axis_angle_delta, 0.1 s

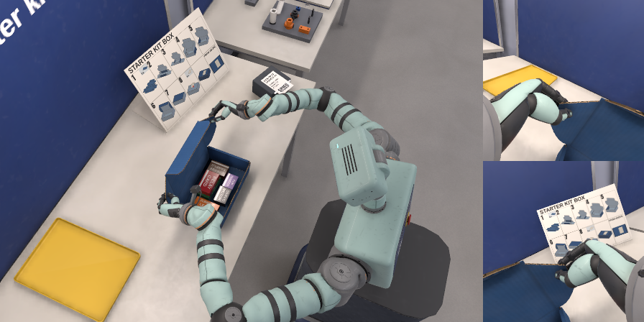R 674 -151 997, 54 67 -50, 74 -67 -10, 0, tips 11 34 102, 18 42 104, 0 45 105. L 669 171 997, 55 -66 -51, -72 -69 10, 0, tips 11 -34 103, 17 -43 105, 4 -45 106. Base. Camera 234 584 2137, 21 -47 -86, -91 -41 0

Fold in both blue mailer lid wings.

right position: -0.8 0.9 0.0; rotation: -0.09 0.05 -0.99 7.1; gripper: 0.0; thumb: 0.7 2.1 -1.0; index: -0.2 -1.6 -0.9; middle: 0.4 -1.1 -0.6
left position: -0.8 -1.2 0.1; rotation: 0.13 -0.02 0.99 7.0; gripper: 0.0; thumb: 0.5 -2.5 -1.3; index: 0.0 1.7 -0.9; middle: 0.1 1.5 -0.9
base: 0.0 0.0 0.0
